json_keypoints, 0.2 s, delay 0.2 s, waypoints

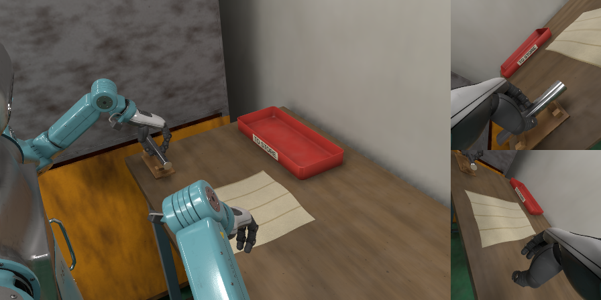R 440 -97 972, 0 0 -100, 87 49 0, 39, tips 15 20 124, 21 73 125, 4 74 125. L 445 409 942, -1 0 -100, -100 -1 1, 19, tips 15 -29 124, 21 -63 125, 4 -63 125. Base. Camera 224 -611 1547, 33 78 -52, 89 -44 -9
{"right": {"points": [439.2, -97.1, 1092.2, 414.2, -111.5, 972.1, 465.3, -83.0, 972.3], "thumb": [15.3, 20.3, 124.1], "index": [21.1, 73.5, 125.5], "middle": [4.2, 74.1, 125.2]}, "left": {"points": [445.7, 408.7, 1061.9, 425.0, 409.0, 942.1, 464.4, 409.2, 941.7], "thumb": [14.9, -28.8, 124.0], "index": [20.7, -62.9, 125.5], "middle": [3.9, -63.4, 125.1]}, "base": [0.0, 0.0, 0.000]}

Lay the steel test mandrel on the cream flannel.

{"right": {"points": [438.9, -97.3, 1092.1, 413.5, -111.7, 972.0, 465.2, -83.0, 972.2], "thumb": [15.5, 19.6, 124.2], "index": [21.1, 74.0, 125.5], "middle": [4.1, 74.9, 124.9]}, "left": {"points": [464.9, 321.7, 1066.6, 451.5, 322.2, 946.7, 476.6, 322.3, 946.5], "thumb": [17.2, -53.4, 115.0], "index": [20.0, -44.8, 118.8], "middle": [4.3, -54.3, 121.3]}, "base": [-0.2, 0.5, 0.000]}
